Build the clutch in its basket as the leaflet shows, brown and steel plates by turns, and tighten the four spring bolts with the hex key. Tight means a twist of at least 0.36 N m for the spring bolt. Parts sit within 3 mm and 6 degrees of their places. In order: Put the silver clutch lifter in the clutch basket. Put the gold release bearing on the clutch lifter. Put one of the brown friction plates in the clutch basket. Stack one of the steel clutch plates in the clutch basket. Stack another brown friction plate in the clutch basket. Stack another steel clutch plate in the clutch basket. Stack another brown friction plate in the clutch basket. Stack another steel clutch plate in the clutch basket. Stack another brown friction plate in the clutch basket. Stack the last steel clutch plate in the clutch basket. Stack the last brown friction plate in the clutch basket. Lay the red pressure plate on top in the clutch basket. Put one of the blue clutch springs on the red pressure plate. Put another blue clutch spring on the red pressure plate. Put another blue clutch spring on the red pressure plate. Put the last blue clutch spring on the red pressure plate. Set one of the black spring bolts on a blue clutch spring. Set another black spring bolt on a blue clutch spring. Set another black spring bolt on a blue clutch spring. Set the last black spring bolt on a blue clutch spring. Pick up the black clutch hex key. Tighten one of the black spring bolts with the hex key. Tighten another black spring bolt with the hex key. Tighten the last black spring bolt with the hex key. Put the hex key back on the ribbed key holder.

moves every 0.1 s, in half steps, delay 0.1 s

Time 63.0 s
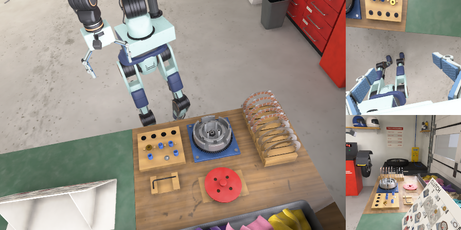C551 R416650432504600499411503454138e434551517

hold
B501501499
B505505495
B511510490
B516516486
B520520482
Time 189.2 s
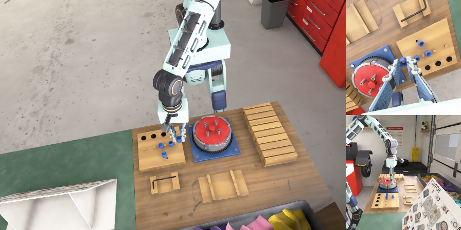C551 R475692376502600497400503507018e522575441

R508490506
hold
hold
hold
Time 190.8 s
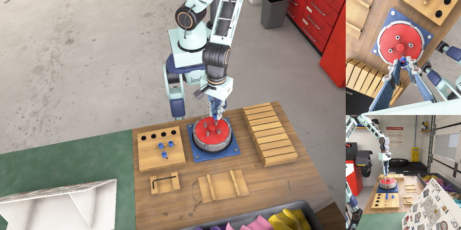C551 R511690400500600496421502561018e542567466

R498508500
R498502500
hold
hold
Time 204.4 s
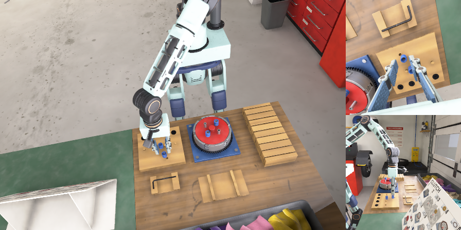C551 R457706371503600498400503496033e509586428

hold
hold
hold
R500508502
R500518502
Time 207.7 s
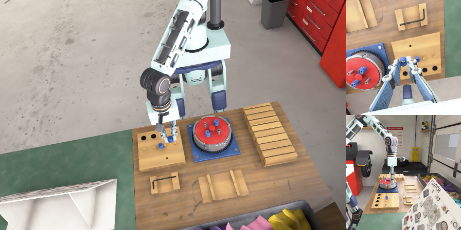C551 R467689373503600498402503482018e514574440

R536498509500484500500
R566496516500472500500
R588494520500462500500e533476539
R601494526500456500500
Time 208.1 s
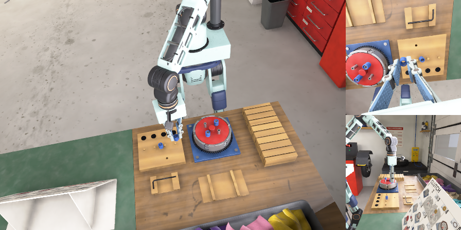C551 R475688375504600498405503470018e516571443

R611494529502454500500
R611494529502452500500
R605494525500454500500
R591496522500460498500
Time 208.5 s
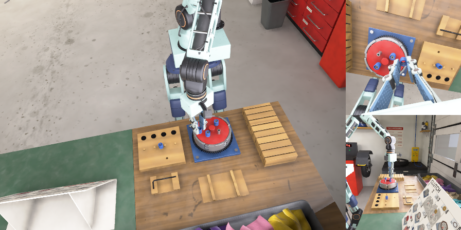C551 R500687380503600499421502439018e523566453

R570500518502470498500e520494520
R544514511502480498500
R522528505500490500500
R506528502
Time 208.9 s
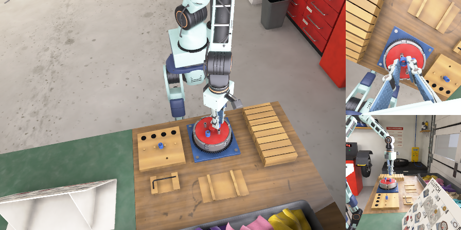C551 R517688384504600501437503422018e527564458

R500518502
R498508500
hold
R500500500
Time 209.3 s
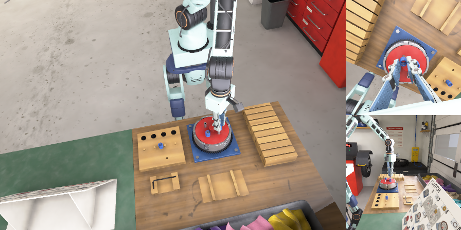C551 R517692384504600500439503421018e528566456

hold
R500500500
R500504500
R498508500
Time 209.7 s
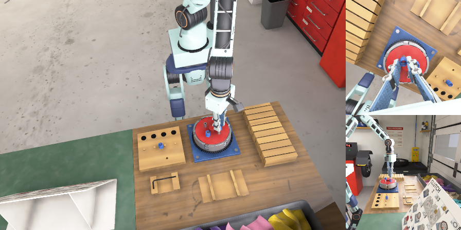C551 R517692384504600500439503421018e528566456

R498510500
R500510500
R500508502
R500506502
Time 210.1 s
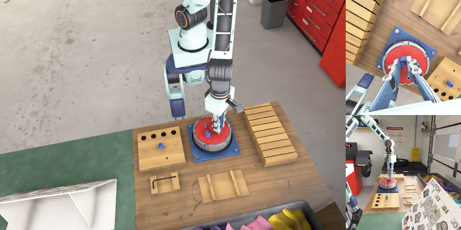C551 R517694384504600500438503421018e528566455

hold
hold
hold
R500506500
R500512500
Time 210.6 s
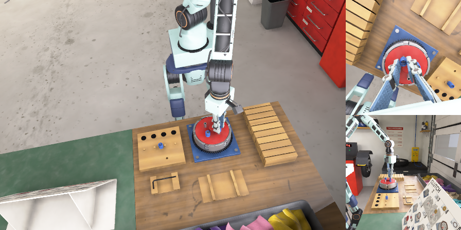C551 R517695384504600500439503421018e528567455

R500516500
R500516500
R500512500
R500506500500500500515
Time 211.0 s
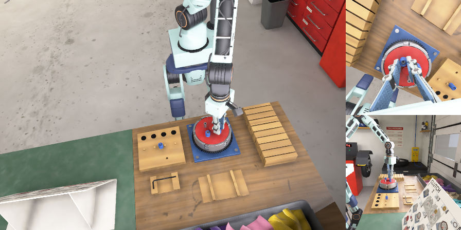C551 R517698384504600500439503421018e529568453

R500504500500500500509
hold
hold
R500494500
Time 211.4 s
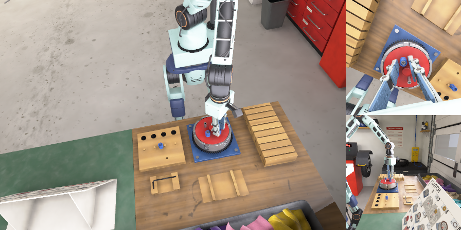C551 R517699384504600501438503421028e529568453

R498476500
R490458502500500500506
R454456499
R412462494e462486501
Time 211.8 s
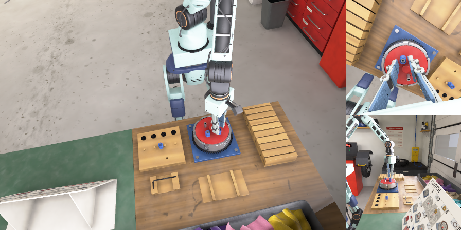C551 R516694384504600500439502421028e528566455

R382480491e456496485
R372494491e453504473
R372502491e451510467
R368504491e447514463
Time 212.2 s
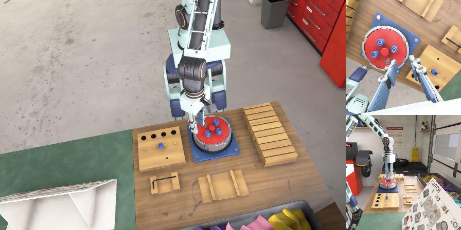C551 R493689383504600501439503421034e518565453

R372510491e447520461
R380520493e447526457
R406544494e455532455
R436564496e463538455
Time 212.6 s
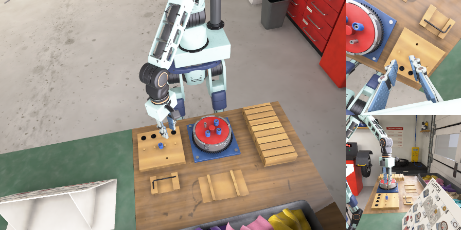C551 R465691381504600501439503421034e506569444

R470562497e479532465
R492550500e491524476
R500532500e496514486
R502520498e498508492
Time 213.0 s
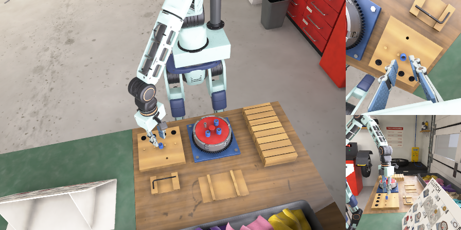C551 R456704381504600501439503421034e500576436

R500510500e500504496
hold
R500500500
hold
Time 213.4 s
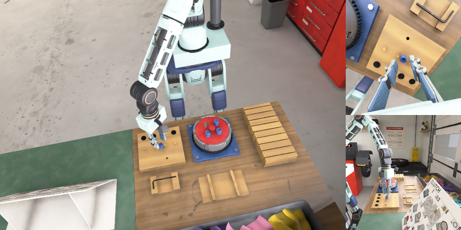C551 R457707381504600501439503421034e500577435

R500502500
R500510500
R500518500
R500522500
R502520500
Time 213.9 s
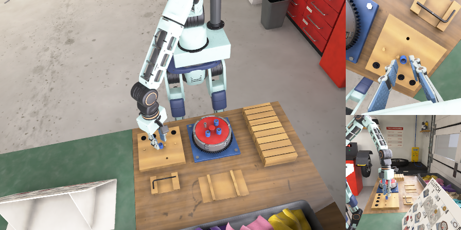C551 R457709381504600501438503421034e499578434

R502516500
R500510500
R500504500
hold
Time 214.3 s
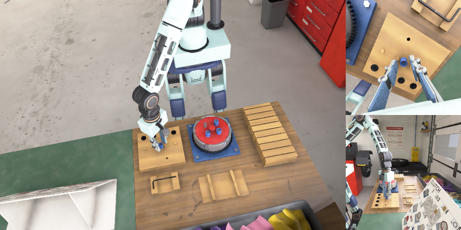C551 R457712381504600501438503421034e499580432

R500500500500500500478
hold
hold
hold
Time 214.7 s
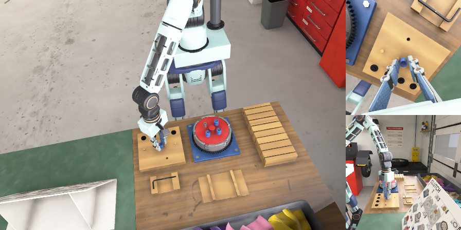C551 R457713380504600501438503421020e499580432

hold
hold
R500496500
R500478500500500500490
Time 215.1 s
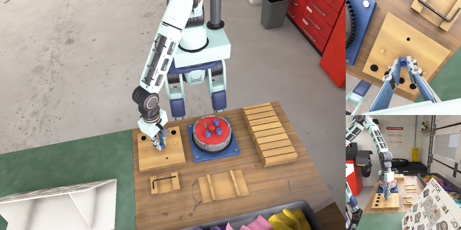C551 R457713380504600501438503421018e499580432

R502456502
R512430504
R524416507e529456545
R534422509e531460545
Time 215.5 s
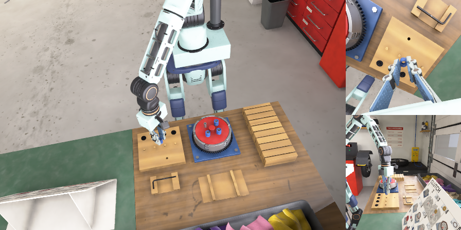C551 R458701381503600500438502421018e500575437

R540440511e527468541
R532464509
R520480504
R508492502
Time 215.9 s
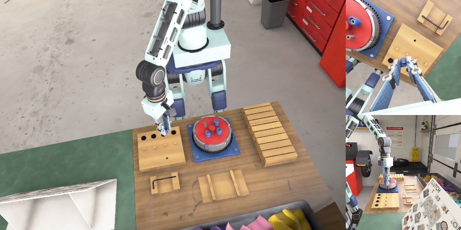C551 R466689383503600500438502421018e506567446

hold
R500500500
hold
R504500500
R520498506
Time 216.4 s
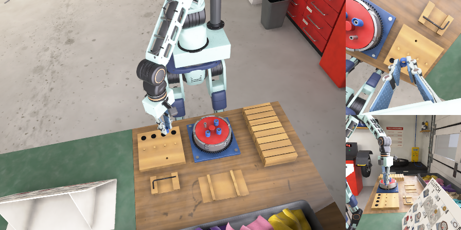C551 R466689383504600501438503421018e507567447

R542496513
R572494520
R597496526
R609494531e541478547
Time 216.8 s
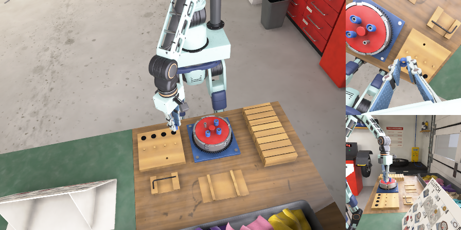C551 R478688386503600500438502421018e510564451

R607492531e539482547
R597494526e531486541
R579500522e521492529
R548514513e514500506
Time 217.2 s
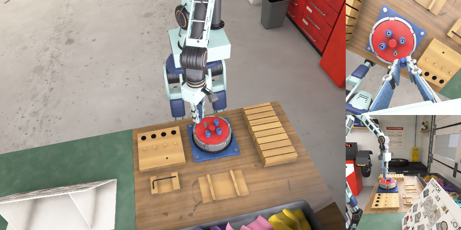C551 R500687393503600500438502421018e519560462

R520526506e510506488
R506526502e506508484
R502518500
R500508500
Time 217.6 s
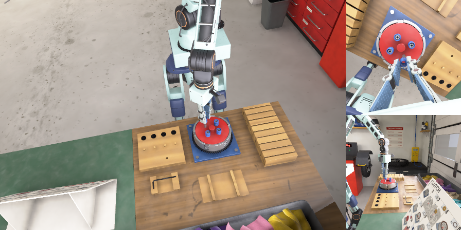C551 R505691394504600501438503421018e521560461

hold
hold
R498504498
R498508498
R498512498
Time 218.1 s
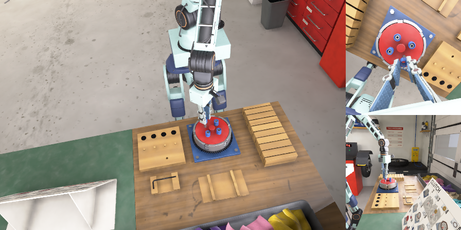C551 R505692394504600501438503421018e521561460

R500510500
R500508502
R500508502
hold
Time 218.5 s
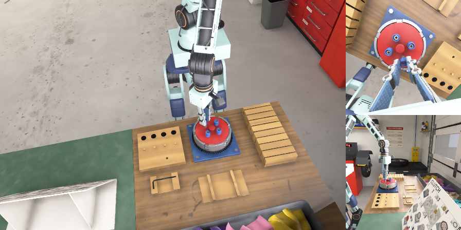C551 R504694394504600500438502421018e522562459

hold
R502504500
R504502500
hold
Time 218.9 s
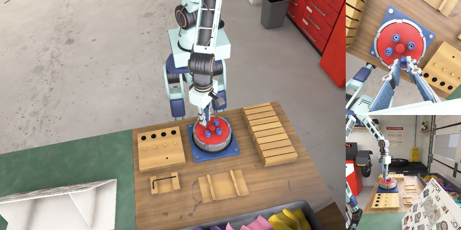C551 R504694393504600500438503421018e521562459

R504502502
hold
R500500502
R498500500
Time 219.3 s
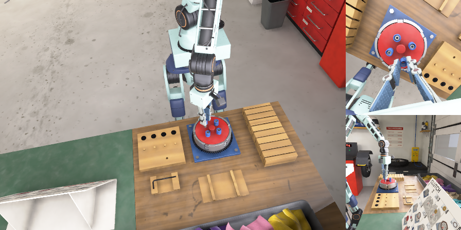C551 R505694394504600500438503421018e522562459

hold
R498500498
R500500496
hold
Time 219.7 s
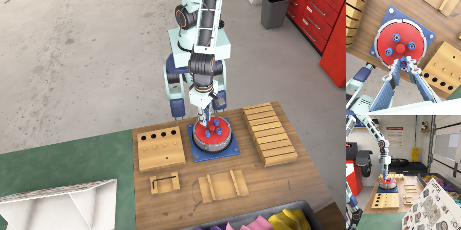C551 R505694394504600501438503421018e522562459

R502500500
hold
R500502502
hold
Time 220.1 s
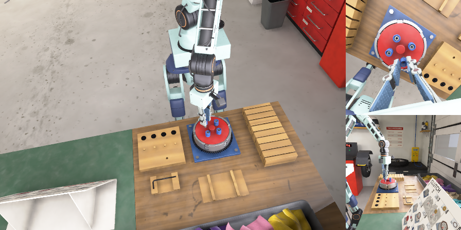C551 R505694393504600501438503421018e522562459

R500504500
hold
hold
hold
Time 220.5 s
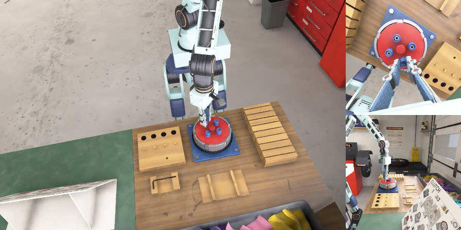C551 R505695394504600501438503421018e522562458

R500506500
R500512500
R500516500
R500516500
R500512500
